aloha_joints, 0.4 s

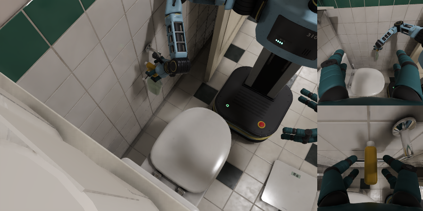R joints 101 74 -125 115 -128 96 46, 396 -479 760, 0 -67 -74, -100 -1 0, 56, tips 19 -36 131, 19 36 131, -19 36 131, -19 -36 131. L joints 63 39 -21 99 -63 80 -123, 468 91 1141, 5 -96 -27, -100 -4 -5, 112, tips 19 66 131, 19 -66 131, -19 -66 131, -19 66 131. Torso joints 561. Camera 850 -42 1806, -27 -27 -92, -57 82 -8
[1.099, 0.684, -0.368, 1.730, -1.093, 1.394, -2.143, 1.00, 0.019, 0.066, 0.131, 0.019, -0.066, 0.131, -0.019, -0.066, 0.131, -0.019, 0.066, 0.131, 1.764, 1.295, -2.190, 2.007, -2.242, 1.675, 0.804, 0.50, 0.019, -0.036, 0.131, 0.019, 0.036, 0.131, -0.019, 0.036, 0.131, -0.019, -0.036, 0.131, 0.561]

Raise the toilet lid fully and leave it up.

[1.099, 0.684, -0.368, 1.729, -1.093, 1.394, -2.143, 1.00, 0.019, 0.066, 0.131, 0.019, -0.066, 0.131, -0.019, -0.066, 0.131, -0.019, 0.066, 0.131, 1.786, 1.202, -2.102, 2.109, -2.104, 1.800, 0.908, 0.50, 0.019, -0.036, 0.131, 0.019, 0.036, 0.131, -0.019, 0.036, 0.131, -0.019, -0.036, 0.131, 0.561]
